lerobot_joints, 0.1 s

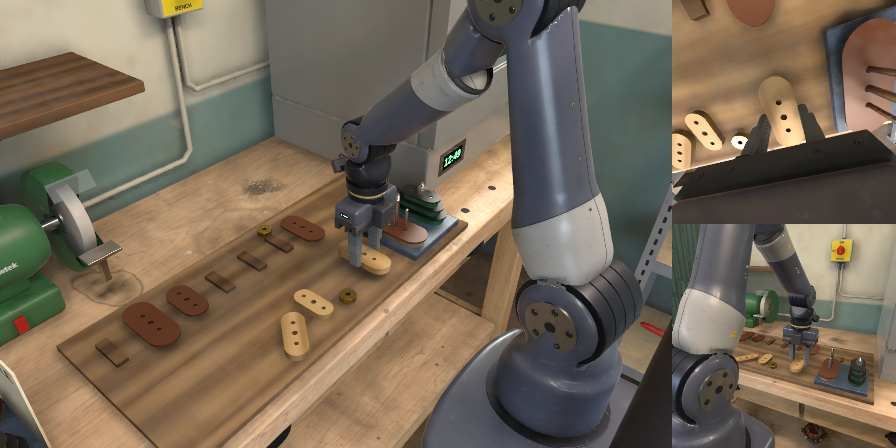R joints 9 29 105 0 47 -9, 427 -59 929, 0 0 -100, 0 -100 0, 41. Torso joints 516. Base. Camera -35 562 1536, 53 -62 -58, -76 -65 0
{"j1.pos": 9.2, "j2.pos": 28.5, "j3.pos": 104.8, "j4.pos": 0.0, "j5.pos": 46.7, "j6.pos": -9.0, "grip.pos": 38, "t1.pos": 515.5, "forward.pos": 0.0, "left.pos": 0.0, "turn_left.pos": 0.0}

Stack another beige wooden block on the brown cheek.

{"j1.pos": 12.1, "j2.pos": 24.8, "j3.pos": 101.8, "j4.pos": -0.1, "j5.pos": 53.5, "j6.pos": -11.9, "grip.pos": 29, "t1.pos": 515.5, "forward.pos": 0.0, "left.pos": 0.0, "turn_left.pos": 0.0}
